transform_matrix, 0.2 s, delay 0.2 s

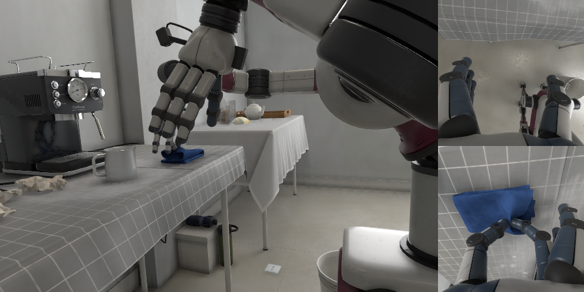R 765 -28 800, 0 2 -100, 0 100 2, 0, tips 0 -11 144, 23 84 142, 0 7 145, -23 84 142. L 479 380 910, 34 0 -94, 0 -100 0, 126, tips 0 76 145, 23 -74 147, 0 -74 147, -23 -74 147. Camera 245 823 948, 39 -91 -16, -92 -39 -5
right matrix: -1.000 -0.003 -0.001 0.765 -0.003 1.000 0.019 -0.028 0.001 0.019 -1.000 0.800; gripper: 0.000; thumb: 0.000 -0.011 0.144; index: 0.023 0.084 0.142; middle: 0.000 0.007 0.145; ring: -0.023 0.084 0.142
left matrix: 0.939 0.001 0.344 0.479 0.002 -1.000 -0.001 0.380 0.344 0.001 -0.939 0.910; gripper: 0.126; thumb: 0.000 0.076 0.145; index: 0.023 -0.074 0.147; middle: 0.000 -0.074 0.147; ring: -0.023 -0.074 0.147

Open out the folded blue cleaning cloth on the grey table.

right matrix: -1.000 -0.002 -0.004 0.765 -0.002 1.000 0.019 -0.038 0.004 0.019 -1.000 0.812; thumb: 0.000 -0.002 0.141; index: 0.023 0.077 0.145; middle: 0.000 -0.003 0.141; ring: -0.023 0.077 0.145
